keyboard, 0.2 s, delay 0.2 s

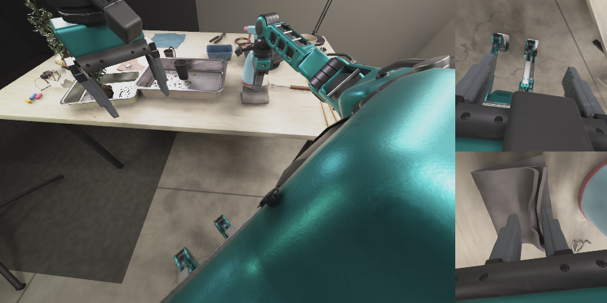R 128 385 612, 0 100 0, -5 0 100, 30. L -174 186 256, 0 100 0, 77 0 64, 94. Camera 442, 0 83 56, 100 0 0

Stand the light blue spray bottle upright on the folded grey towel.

R> a24 r17 s10 e4 z30
